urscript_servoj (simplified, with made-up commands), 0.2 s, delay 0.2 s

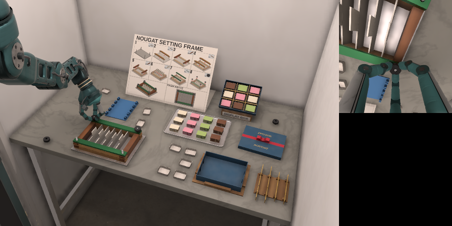R joints -82 44 29 -34 -95 -55, 206 449 65, 1 0 -100, -77 64 -1, 16, tips 0 -16 150, 14 8 152, -15 9 151. Torso joints 845. Base. Camera 381 -725 1012, 10 77 -63, 99 -14 0
servoj([-1.4284, 0.7662, 0.4983, -0.5870, -1.6656, -0.9523])
rq_move(227)
set_thumb([0.000, -0.016, 0.150])
set_index([0.014, 0.008, 0.152])
set_middle([-0.015, 0.009, 0.151])
set_torso([0.845])
set_base([0.000, 0.000, 0.0000])

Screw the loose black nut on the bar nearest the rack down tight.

servoj([-1.4230, 0.7876, 0.4614, -0.5744, -1.6648, -0.9261])
rq_move(222)
set_thumb([0.000, 0.006, 0.137])
set_index([-0.020, -0.010, 0.125])
set_middle([0.017, -0.009, 0.127])
set_base([0.000, 0.000, -0.0004])
